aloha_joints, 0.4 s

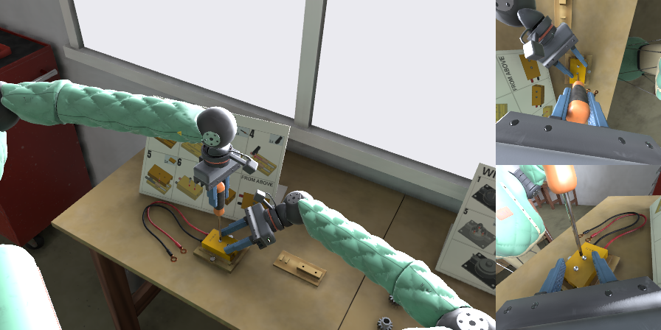R joints -65 113 60 118 164 -64 89, 582 -215 913, -39 83 -40, 91 42 0, 50. L joints 121 11 -93 101 -60 87 -29, 582 -197 1069, 0 0 -100, -88 47 0, 29. Torso joints 458. Base. Camera -182 -423 1858, 74 15 -65, 21 -98 1
[2.120, 0.187, -1.621, 1.764, -1.039, 1.524, -0.507, 0.26, -1.136, 1.980, 1.041, 2.058, 2.859, -1.120, 1.547, 0.45, 0.458, 0.000, 0.000, 0.000]

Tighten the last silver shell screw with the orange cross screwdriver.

[2.268, 0.166, -1.777, 1.758, -0.910, 1.401, 0.398, 0.18, -1.134, 1.982, 1.039, 2.060, 2.853, -1.118, 1.551, 0.45, 0.457, 0.000, 0.000, 0.000]
